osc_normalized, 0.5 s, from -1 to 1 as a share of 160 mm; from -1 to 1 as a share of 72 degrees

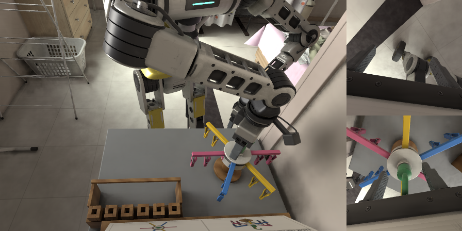R 458 -35 943, 0 0 -100, 41 -91 0, 70. L 218 250 642, 0 0 -100, 26 -97 0, 110. Base. Camera 642 -372 1405, -57 34 -74, 43 90 7

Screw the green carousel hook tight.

[0.007, -0.004, 0.291, 0.000, 0.000, 0.000, -0.73, 0.000, 0.000, 0.000, 0.000, 0.000, 0.000, -1.00, 0.000, 0.000, 0.000]
